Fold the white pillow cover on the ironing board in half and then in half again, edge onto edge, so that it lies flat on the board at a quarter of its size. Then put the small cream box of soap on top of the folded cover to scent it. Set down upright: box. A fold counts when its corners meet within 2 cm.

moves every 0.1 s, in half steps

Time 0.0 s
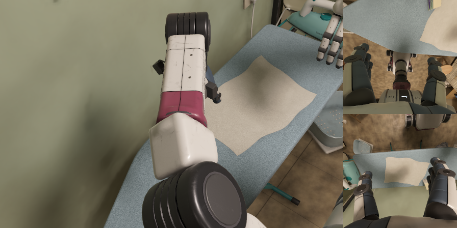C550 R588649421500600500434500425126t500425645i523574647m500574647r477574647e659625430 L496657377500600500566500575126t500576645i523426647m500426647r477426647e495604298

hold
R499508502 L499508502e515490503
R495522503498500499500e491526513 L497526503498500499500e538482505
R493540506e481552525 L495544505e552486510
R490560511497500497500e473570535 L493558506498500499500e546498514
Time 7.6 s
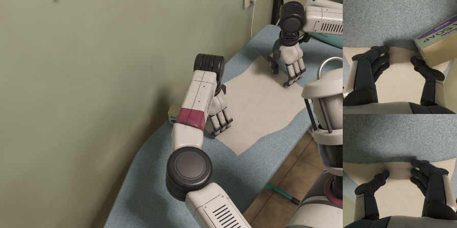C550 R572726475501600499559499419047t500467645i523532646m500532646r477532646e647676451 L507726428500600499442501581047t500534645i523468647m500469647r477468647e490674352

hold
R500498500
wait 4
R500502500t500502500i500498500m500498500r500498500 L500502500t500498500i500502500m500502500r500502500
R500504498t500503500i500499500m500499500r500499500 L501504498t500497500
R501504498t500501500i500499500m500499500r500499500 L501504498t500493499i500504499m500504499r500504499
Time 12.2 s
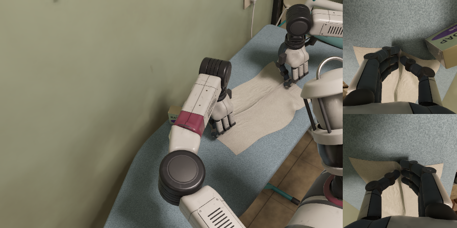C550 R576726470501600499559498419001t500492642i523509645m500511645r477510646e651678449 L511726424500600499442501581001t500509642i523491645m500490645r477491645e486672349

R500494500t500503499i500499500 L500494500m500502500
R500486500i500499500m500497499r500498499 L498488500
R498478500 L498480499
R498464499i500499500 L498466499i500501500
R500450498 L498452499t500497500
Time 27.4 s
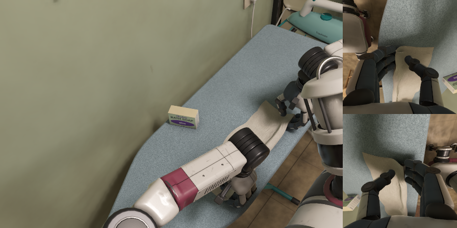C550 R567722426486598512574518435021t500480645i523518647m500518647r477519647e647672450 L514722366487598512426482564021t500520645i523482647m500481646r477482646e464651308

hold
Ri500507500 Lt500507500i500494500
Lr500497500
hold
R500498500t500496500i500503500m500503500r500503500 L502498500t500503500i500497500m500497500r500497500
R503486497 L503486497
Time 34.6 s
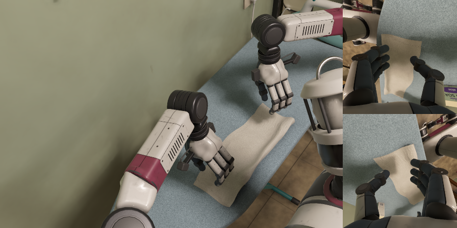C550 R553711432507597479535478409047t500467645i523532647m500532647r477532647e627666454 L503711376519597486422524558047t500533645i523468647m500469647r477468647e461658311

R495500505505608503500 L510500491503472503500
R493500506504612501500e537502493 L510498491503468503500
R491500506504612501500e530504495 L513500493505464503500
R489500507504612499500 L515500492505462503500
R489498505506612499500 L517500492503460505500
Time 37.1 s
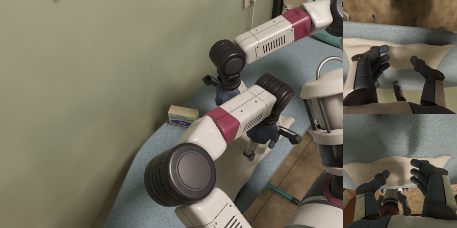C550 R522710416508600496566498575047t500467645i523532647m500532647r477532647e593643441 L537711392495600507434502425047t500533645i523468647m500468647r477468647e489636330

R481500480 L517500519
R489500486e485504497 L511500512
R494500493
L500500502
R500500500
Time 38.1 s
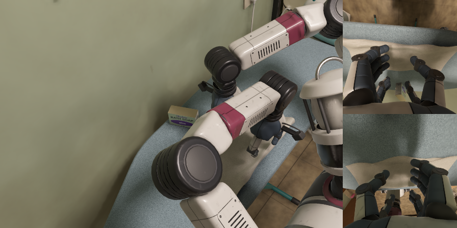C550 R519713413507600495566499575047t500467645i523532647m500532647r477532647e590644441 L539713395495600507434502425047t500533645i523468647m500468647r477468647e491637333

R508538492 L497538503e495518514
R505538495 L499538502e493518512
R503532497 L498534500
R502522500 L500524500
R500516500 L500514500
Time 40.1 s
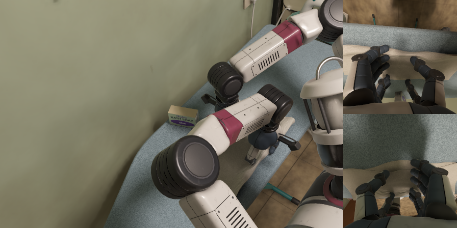C550 R521724412507600495566499575047t500467645i523532647m500532647r477532647e589647442 L538724396495600507434502425047t500533645i523468647m500468646r477468647e490641336

hold
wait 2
R500502500 L500502500
R500504500t500501500r500499500 L500504500i500501500
R502506500t500504499i500498500m500498500r500498500 L500506502t500496500i500502500m500502500r500502500
R502506501t500503500i500497500m500497500r500496500 L503506503t500493499i500504500m500503500r500504500
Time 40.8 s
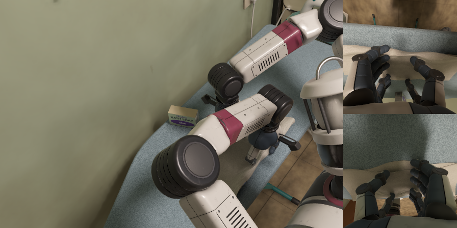C550 R521725412507600495566499575045t500469645i523531647m500531647r477531647e589648442 L539724396495600507434502425045t500532645i523469647m500469646r477469647e490642336

R503504503i500498500m500498500r500498500 L503506503t500491498i500505499m500505499r500505499
R503502505t500506499i500497499m500497499r500496499 L503504503t500491498i500505499m500505499r500505499
R503500503t500501500i500499500m500499500r500499500 L503502503i500505499m500505499r500505499
R505500503t500504499i500498500m500498500r500497499 L505502503t500495500i500504500m500504500r500504500
R505500503t500502500i500498500m500498500r500497500 L503502503t500496500i500504500m500504500r500504500
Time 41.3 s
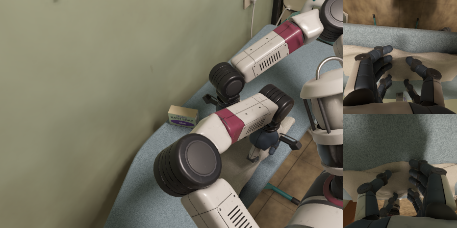C550 R522725413507600495566499575038t500472644i523528646m500528646r477527646e589648443 L540725397495600507434502425029t500522643i523476646m500476645r477476646e491642338

R503500503t500504500i500495500m500495500r500495500 L503502503t500496500i500504500m500504500r500503500
R503500503 L503504503t500496499i500504499m500504500r500504500
R503500503t500504500i500496500m500496500r500496500 L503504503t500496499i500504499
R503500503i500496500m500496500r500496500 L503504503t500496499i500503500m500503500r500503500
R503500503t500501500i500499500m500499500r500499500 L503504503t500497500r500503500
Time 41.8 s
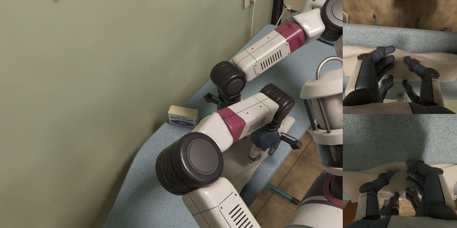C550 R523725414507600495566499575028t500477644i523522646m500522646r477521646e591648443 L540726398495600507434502425019t500517642i523481645m500481645r477480646e492642338

R503500503t500504499i500498500m500498500r500498500 L503504503t500497500i500502500m500502500
R503500503t500504500i500496500m500496500r500496500 L503502503i500502500m500502500r500503500
R503500503 L503502503t500497500i500502500m500502500
R503500503t500503501i500496500m500496500r500496500 L503504505i500502500m500502500
R503500503t500503500i500496500m500496500r500496500 L503504505t500497500r500502500
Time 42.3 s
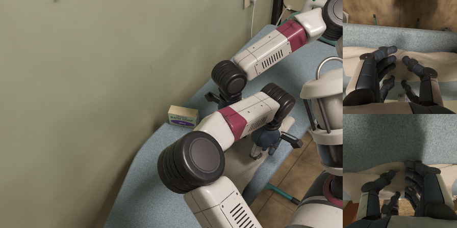C550 R523725414507600495566499575020t500481644i523518646m500519646r477517646e591648444 L541726399495600507434502425013t500514642i523485645m500484645r477484646e493643339

R503500505t500504500i500496500m500496500r500496500 L503502503i500501501m500502501r500502500
R503500505t500504500i500496500m500496500r500496500 L503504503t500497500i500501501r500502500
R503500503t500504500i500496500m500496500r500495500 L505504503m500502501r500502500
R503500503t500504500i500496500m500496500 L505504503t500497499i500501501m500502500r500503500
R503500503t500504500i500496500m500496500r500495500 L503504505t500496499
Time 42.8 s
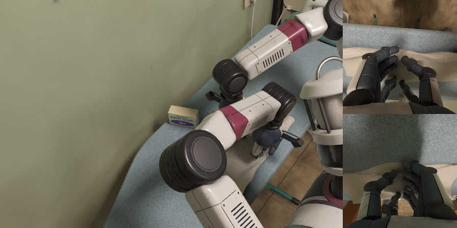C550 R524725415507600495566499575008t500486645i523512646m500512646r477511646e593648444 L542726400495600507434502425006t500512643i523490644m500489645r477487645e494643340

R503500505t500504500i500496500m500496500r500495500 L505504505i500500501m500501500r500502500
R503500503t500504500i500495500m500495500r500495500 Li500499501r500502500
Rt500504500i500495500m500495500r500495500 L503504503t500497500i500499501m500500501
Rt500504500i500495500m500495500r500495500 Lm500500501
R500502502t500504500i500495500m500495500r500495500 Lm500500501r500501500
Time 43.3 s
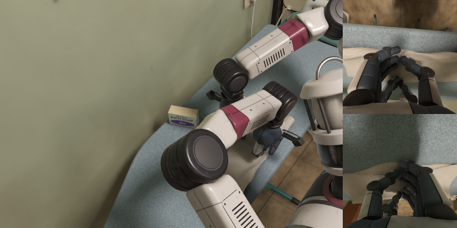C550 R525725416507600495566499575000t500491645i523505647m500507647r477504647e593648444 L542726400495600507434502425000t500509642i523492644m500491645r477490645e494643341

R500502502t500504500i500495500m500495500r500496500 Lt500497499i500499501r500502499
Rt500505500i500495500m500494499r500497500 Lm500500501
Rt500506500m500494499 Li500499501r500502500
Rt500503499i500499500m500496499 Li500499501
Rt500506497i500498499m500493497r500497499
Rt500510495i500496498m500490496r500496498 Lt500497499i500500501m500501500
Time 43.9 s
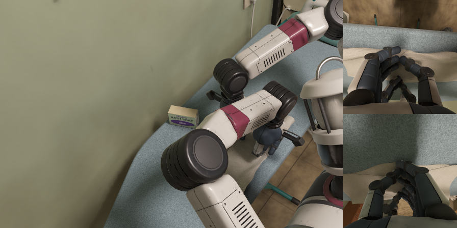C550 R525725416507600495566499575000t500493646i523500646m500506649r477499646e593648444 L542726401495600507434502425000t500508642i523493644m500492645r477492645e494643341

Rt500511495i500495498r500496498
R500502500m500490496
R500504500 Lr500501500
R500506500
R500506500
R500506500
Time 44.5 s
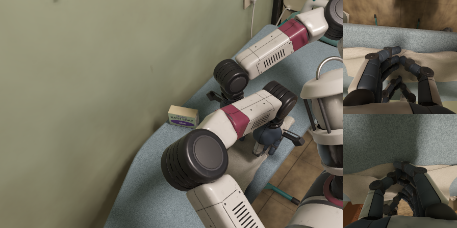C550 R525726416507600496566498575000t500495645i523495645m500507649r477496645e593648444 L542726401495600507434502425000t500507642i523494644m500492645r477493645e494643341

hold
L500506500
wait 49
Lt500498500
L498506499t500501501i500497502m500498501r500497501
L498506499500498502500t500508502i500492502m500493501r500493501
L498506499t500510502i500490502m500492501r500491501
L498506499t500511503i500490503m500492502
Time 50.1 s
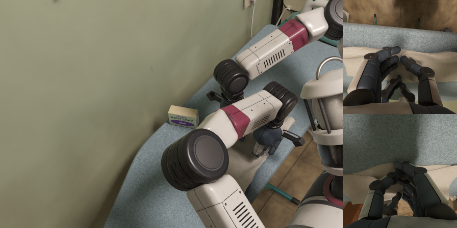C550 R525726416507600496566498575000t500495645i523495645m500507649r477496645e593648444 L542726400494600508435502424004t500510643i523492644m500489645r477487646e494643341

Lt500510502i500489503m500492502
Lt500512502i500487503m500491502r500496500
L500504500t500512502i500486503m500491502
Rm500489496 L500504500t500510502i500486503m500491502
L500504500t500508502i500487503m500492502
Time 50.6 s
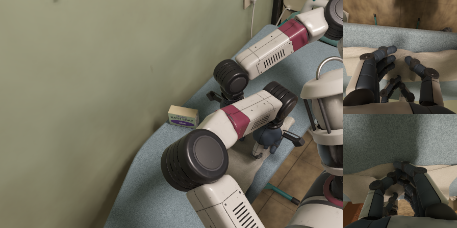C550 R525726416507600496566498575000t500495645i523495645m500507649r477496645e593648444 L542726400494600507434502424022t500521644i523483645m500482646r477482646e494643340

Lt500509502i500487503m500491502r500498501
L498504499t500508501i500488502
L498504499t500510501i500486502m500492501r500496500
L498504499i500488502
Lt500508500i500487502m500493500r500496500
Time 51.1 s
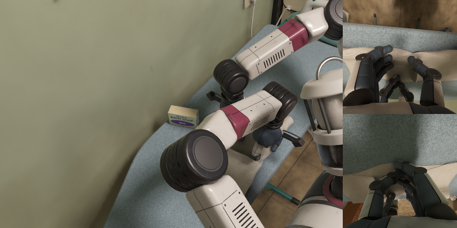C550 R525726416507600496566498575000t500495645i523495645m500507649r477496645e593648444 L542726400494600508434502425036t500528645i523475646m500475647r477479646e494642340

L500502500
L500502500t500507500i500488501m500493500r500496500
L498502499t500505500
Lt500500499i500498500m500500499r500502500
Lt500493499i500505499m500506499r500505499
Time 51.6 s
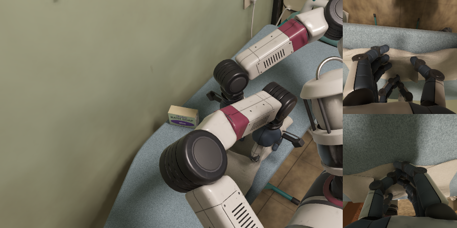C550 R525726416507600496566498575000t500495645i523495645m500507649r477496645e593648444 L541726399494600508434502424047t500533645i523468647m500468647r477475647e494642340

Lt500489498i500508499m500508499r500506499
Lt500490498i500508499
Li500506499m500504499r500503499
Lt500497500m500503500r500502500
Lt500500501i500502500
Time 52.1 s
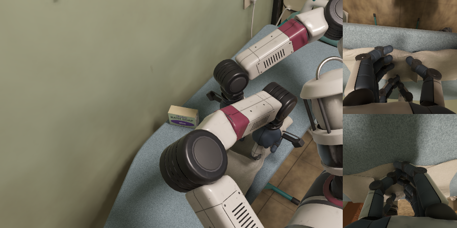C550 R525726416507600496566498575000t500495645i523495645m500507649r477496645e593648444 L541726399494600508435502424028t500523643i523477646m500476646r477481646e494642340

Lt500501501
hold
Lt500501501
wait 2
Lt500501500
R500504500
R500500500500500498500 L500496500
R500492500t500508496i500501500m500490496 L500488500500502498500i500500501r500500501
R500482500t500499498i500511502m500499498r500510502 L500480500t500503501i500497501m500497501r500496501
R500474498t500482500i500525503m500510498r500521502 L500474500t500506501i500493501m500493501r500490501
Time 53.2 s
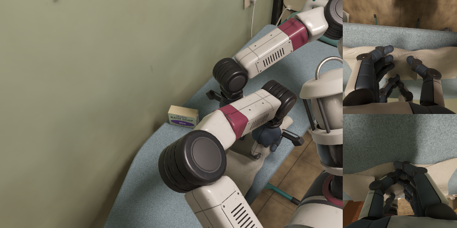C550 R525725416508600495566498575000t500495645i523496645m500507649r477496645e593647444 L541724399495600507434502425030t500525644i523477646m500477646r477481646e493641339

R497476495t500473500i500528502m500523498r500532502 L497476497t500508500i500491500m500491500r500488500
R492480492t500475500i500527500m500521499r500525500 L494480493r500490500
R489488488m500516500r500518500 L492490492
R487496487 L491498490
R487502487r500504500 L491500490
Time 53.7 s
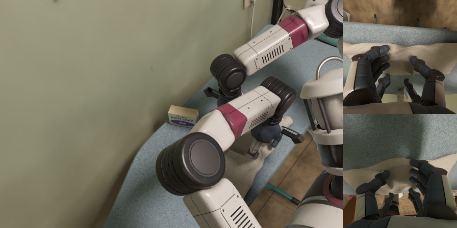C550 R523719414508600495566498575045t500468645i523531646m500531647r477530647e591645442 L540719397495600507434502425047t500533645i523468647m500468646r477468647e492639336

R489502488 L492500492
R492500492e492508500 L494500493
R494500493e495508503 L497502495
Re496500499 L498502499
hold
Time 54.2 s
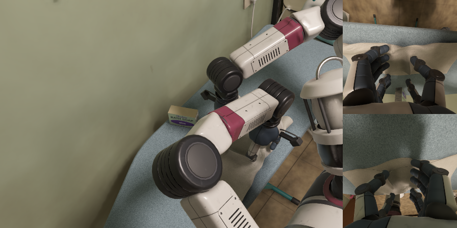C550 R521720411508600495566498575048t500466645i523532646m500532647r477532647e589645441 L539719396495600507434502425048t500533645i523468647m500468646r477468647e491639334

hold
hold
R513496513502500500500m500499499r500499499 L491496490500500498500t500499500r500501500
R527492528504500499500t500504499i500498500m500497499r500498499 L481490480501500496500t500496500i500502500m500502500r500503500
R539486542505500497500t500502500m500499500r500499500e542498513 L473484472504500493500t500500501i500501500m500500501r500501500e459498458
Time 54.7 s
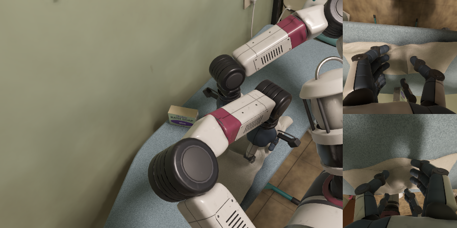C550 R523719414508600497566497575046t500467645i523532646m500530646r477531646e592644442 L537718394496600508434503425047t500532645i523468647m500468646r477469647e489638332

R547482552507500496500t500503500i500499500m500499500r500499500e551500515 L465482467504500493500t500497500i500502500m500502500r500502500e451502450
R557482556509500496500t500500501m500501500r500500501e559498513 L455484466504500491500t500501500i500501500m500501500r500500499e447506443
R565486557511500495500e562500512 L449486465505500488500r500499500e443512433
R569490556515498494500e562520520 L444490470507500486500t500501500r500499500e439520434
R572496551519498493500e560524519 L439496477507502486500e443530433
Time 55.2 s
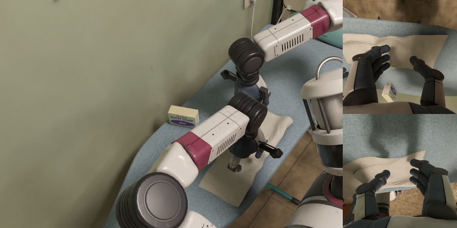C550 R539714429512599506565488575045t500468645i523531646m500531646r477531647e608646446 L525714385506599514435514426045t500532645i523470647m500469647r477469646e474641316

R568500543517500494500e553522514 L443500485505502486500e447534443
R557500534515500492500e547526516 L452500487505500488500
R543500525511500493500e531522511 L465502490504500491500
R531502519507500496500e521510503 L474504496503500493500
R517502510e511506502 L487502499
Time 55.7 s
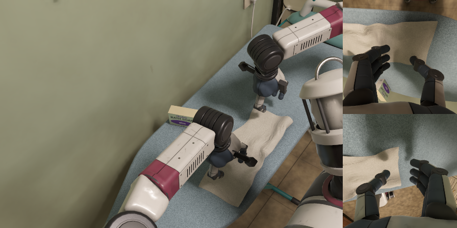C550 R553715438516597517564477573045t500468645i523531646m500531646r477531647e620651449 L513714382516597518436524427045t500532645i523470647m500469647r477469646e464648304

R507500503502500500500 L498498499
hold
hold
hold
hold
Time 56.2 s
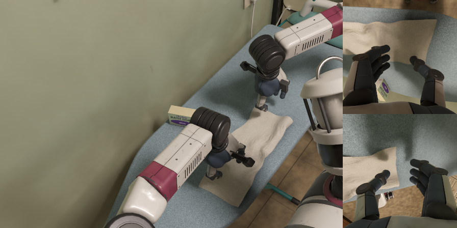C550 R554715438516597518564476573045t500468645i523531646m500531646r477531647e621652449 L513714382516597518436525427045t500532645i523470647m500469647r477469646e464648304

R500498500
L500498500
R500500500
hold
hold
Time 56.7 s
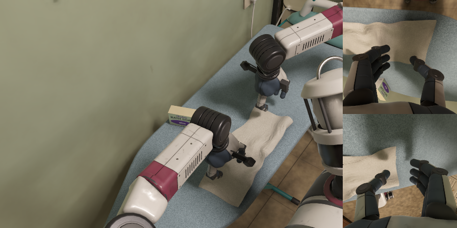C550 R554715438516597518564476573045t500468645i523531646m500531646r477531647e621652449 L513714382516597518436524427045t500532645i523470647m500469647r477469646e464648303

R500500500
R498502509 L505504495
R494508526 L517510484
R492516543 L523518476
R491526549 L525526474
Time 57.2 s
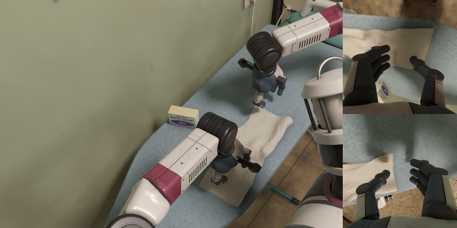C550 R552717444516597518564476573045t500468645i523531646m500531646r477531647e621653450 L517717379516597518436525427045t500532645i523470647m500469647r477469646e464647303

R491530541 L520532479
R495532522 L512530489
R499524506 L503522497
R502512500
L500502498
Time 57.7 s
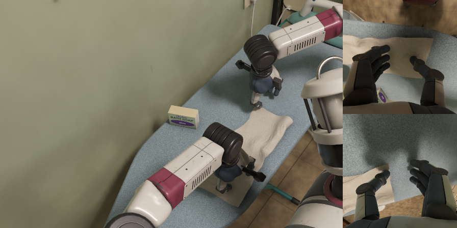C550 R552723448516597518564476573045t500468645i523531646m500531646r477531647e620656451 L519722376516597518436524427045t500532645i523470647m500469647r477469646e464648303

hold
hold
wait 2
R498502500 L499502502
hold
L498502500
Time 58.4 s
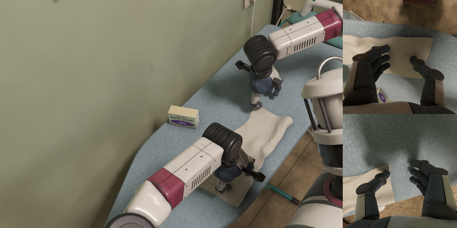C550 R551723448516597518564476573045t500468645i523531646m500531646r477531647e620656451 L518722377516597518436524427045t500532645i523470647m500469647r477469646e464648303

hold
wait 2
R500502500 L500502500
R500506500 L500506500e494510501
R500508500 L500508500
R500508500 L500508500
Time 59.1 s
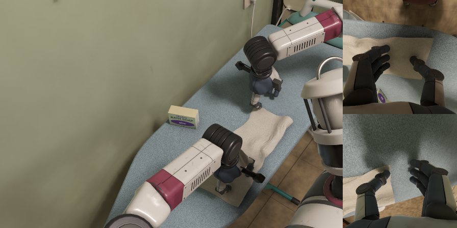C550 R552724448516597518564476573045t500468645i523531646m500531646r477531647e620656451 L518723376516597518436524427045t500532645i523470647m500469647r477469646e463649303

R500506500 L500506500
R500500500 L500498500
hold
hold
hold
Rt500499499
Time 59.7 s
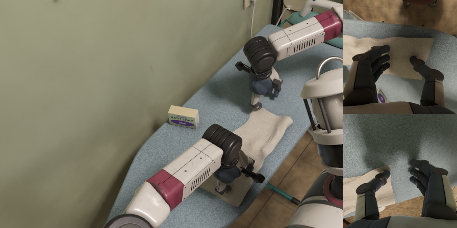C550 R551724448516597518564476573045t500468645i523531646m500531646r477531647e620656451 L518723376516597518436524427045t500532645i523470647m500469647r477469646e463649303

hold
hold
R500500500502500500500t500499500 L500502500
R500502500502498500500
L500502502
R502502501 L500502502
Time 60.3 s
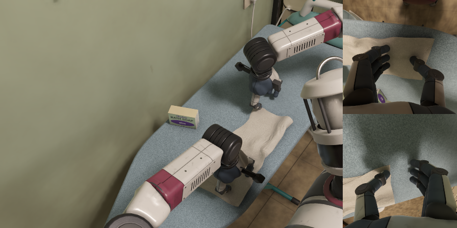C550 R551724448516597519563475573045t500468644i523531646m500531646r477531647e619656451 L518724377516597518436524427045t500532645i523470647m500469647r477469646e463649304

R507502504t500500501 L496502501
R510500506 L492502500
R512500505 L490502500
R512500505 L490504500
R511500504 L490504500
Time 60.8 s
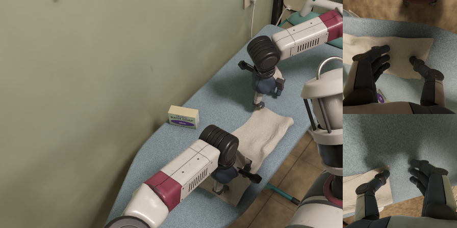C550 R554724450516597519563475573046t500467645i523531646m500531646r477531647e622657451 L516724377516597518436524427044t500531645i523470647m500469647r477469646e462650303

R511500504 L490502500
R511500502 L490502500
R511500502t500501500 L490502502t500503501
R511500502 L490504502
R509502502 L490504500
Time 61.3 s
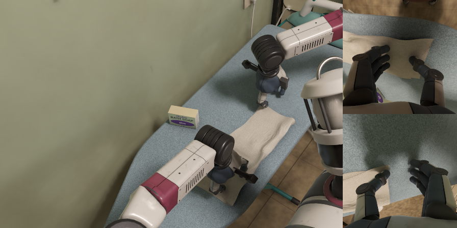C550 R557724450516597519563475573045t500468645i523531646m500531646r477531647e625657451 L514724377516597518436524427043t500530645i523470647m500469647r477469646e462651302

R506502501 Lt500504501
L496502501502500500500t500505501
R500500500
Lt500506501
R498498500t500500499 L498500500
R500490500 L498494500t500506501
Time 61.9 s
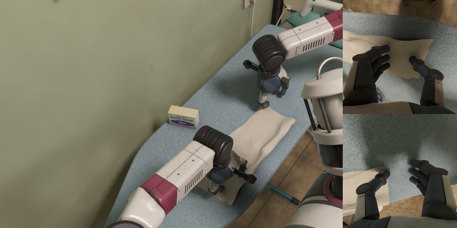C550 R558724450516597519563475573045t500468645i523531646m500531646r477531647e626658451 L514724377516597519436525427044t500531645i523470647m500469647r477469646e461651301

R500478500 L500482500t500506501
R500466500t500499500 L502466500
R500460498 L500460500t500499500
R500466498 L500466500t500497499
R500476500 L500476500
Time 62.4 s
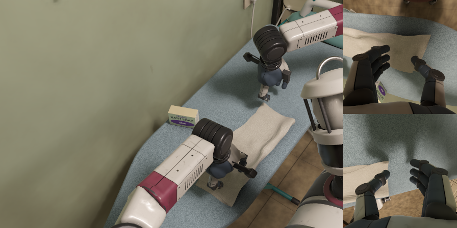C550 R558716450516597519563475573045t500468645i523531646m500531646r477531647e627654450 L514716377516597519437525427048t500535645i523470647m500469647r477469646e463648299

R500488500 L500488500t500497499
hold
Lt500499500
hold
R495502497 L503500503
R480502484500500498500 L513500513500500502500
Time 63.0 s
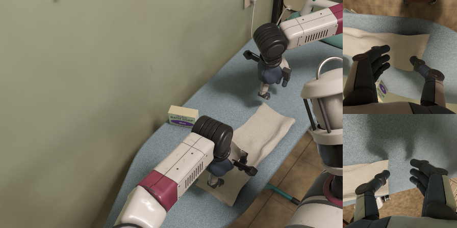C550 R557714449516597519563475573045t500468645i523531646m500531646r477531647e626654449 L514715377516597519436525427045t500532645i523470647m500469647r477469646e463647299

R464504469497500497500e451488499 L524502523503500503500e512496534
R448504455495500495500e432486498 L532504531505500505500
R438506445494500493500e418482493 L540506538506500507500
R430506439494500493500e408480487 L548506544506500507500
R427508435494502493500e403482480 L550508548506500507500
